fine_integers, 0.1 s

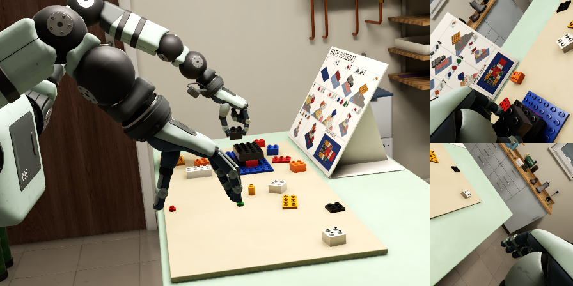R 464 -371 213, 0 0 -100, 98 21 0, 81, tips 13 -10 103, 18 89 104, 3 89 105, -11 90 102. L 552 352 110, 0 0 -100, -100 6 0, 16, tips 13 -19 104, 13 -57 105, 5 -38 53, -8 -36 47. Base. Camera 496 -1109 490, 0 96 -27, 100 -2 -8
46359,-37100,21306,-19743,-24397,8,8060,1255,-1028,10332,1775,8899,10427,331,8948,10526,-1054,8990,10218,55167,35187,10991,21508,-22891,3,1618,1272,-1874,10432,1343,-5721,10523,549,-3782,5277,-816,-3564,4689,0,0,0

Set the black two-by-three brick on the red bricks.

46358,-37106,21322,-19743,-24395,-4,8060,1252,-1025,10333,1776,8897,10428,329,8946,10527,-1056,8988,10219,56255,40329,11269,22444,-21957,0,68,1480,-3777,9925,1566,-3958,9962,548,-3732,5342,-814,-3568,4682,0,13,2
